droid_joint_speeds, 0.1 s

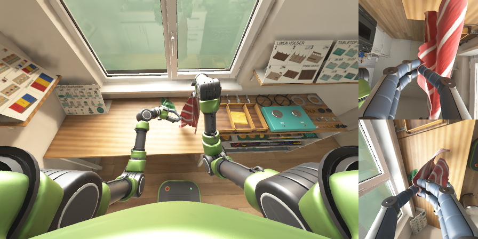R joints -18 19 130 -14 -84 -168, 592 -96 1320, 42 7 -90, -91 2 -42, 0, tips 0 -5 146, 12 6 147, -12 5 147. L joints -3 3 102 52 -59 -162, 538 -1 1136, -6 -88 -47, 100 -4 -3, 0, tips 0 6 146, 12 -4 147, -12 -3 148. Torso joints 823. Base. Head 0 58. Camera 103 0 1815, 53 0 -85, 0 -100 0

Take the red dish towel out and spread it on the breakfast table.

[0.00, 0.00, 0.00, 0.00, 0.00, 0.00, 1.00, 0.000, 0.000, 0.000, 0.000, 0.000, 0.000, 0.000, 0.000, 0.000, 0.00, 0.00, 0.00, 0.00, 0.00, 0.00, 1.00, 0.000, 0.000, 0.000, 0.000, 0.000, 0.000, 0.000, 0.000, 0.000, 0.000, 0.000, 0.000, 0.00, 0.00, 0.00]
